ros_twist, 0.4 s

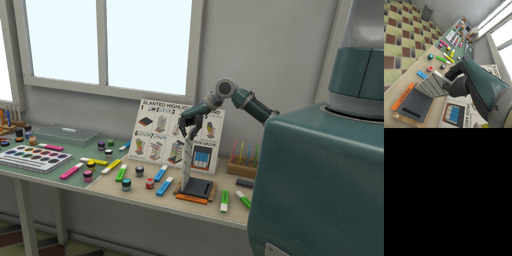R 582 -287 222, 6 1 -100, 84 54 6, 1, tips 15 38 124, 24 54 125, 6 53 125, -10 43 56, -22 42 51. Base. Camera 0 347 542, 63 -70 -32, -72 -69 8

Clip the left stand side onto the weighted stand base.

twist: {linear: {x: -0.001, y: 0.000, z: -0.025}, angular: {x: -0.01, y: 0.01, z: 0.00}}
gripper: {position: 0.000}
thumb: {thumb_x: 0.005, thumb_y: 0.004, thumb_z: -0.006}
index: {index_x: 0.000, index_y: 0.000, index_z: 0.000}
middle: {middle_x: 0.000, middle_y: 0.007, middle_z: 0.007}
ring: {ring_x: 0.000, ring_y: 0.000, ring_z: 0.000}
little: {little_x: 0.000, little_y: 0.000, little_z: 0.000}
cmd_vel: {linear: {x: 0.000, y: 0.000}, angular: {z: 0.000}}
